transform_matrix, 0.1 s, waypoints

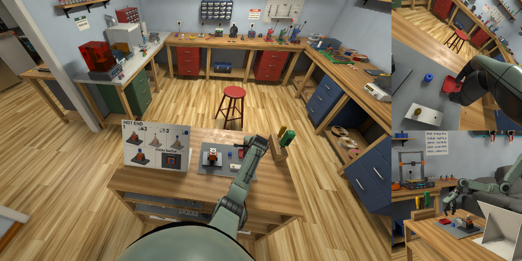R 631 -420 86, 0 -1 -100, 91 -43 1, 18, tips 20 31 149, 20 82 150, 8 53 90, -13 49 80. Base. Camera 110 -14 865, 69 -12 -71, -17 -98 0
matrix: 0.425 0.905 0.004 0.631 0.905 -0.425 -0.005 -0.420 -0.003 0.006 -1.000 0.086; gripper: 0.018; thumb: 0.020 0.031 0.149; index: 0.020 0.082 0.150; middle: 0.008 0.053 0.090; ring: -0.013 0.049 0.080
base: 0.000 0.000 0.000

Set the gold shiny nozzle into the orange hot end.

matrix: 0.291 0.957 -0.001 0.613 0.957 -0.291 0.000 -0.393 0.000 -0.001 -1.000 0.085; middle: 0.008 0.053 0.089; ring: -0.013 0.049 0.079
base: 0.000 0.000 -0.001
